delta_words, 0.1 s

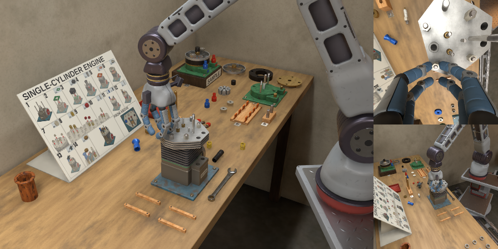R -75 574 920, 0 100 0, 75 0 -66, 11, tips 18 -13 147, 18 14 146, -18 13 146, -18 -12 146. Base. Camera 761, 0 52 86, 100 0 0

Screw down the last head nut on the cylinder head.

R left 5 away 7 cw 25 close 11t500516493i500479490m500480490r500521490 B500500500
